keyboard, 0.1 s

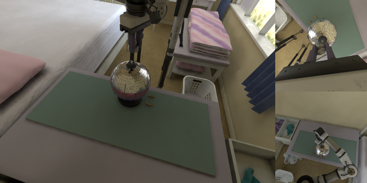R 8 268 451, 0 100 0, -63 0 -78, 28. Base. Camera 604, 5 76 64, 100 -7 0

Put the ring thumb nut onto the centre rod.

> f8 x28
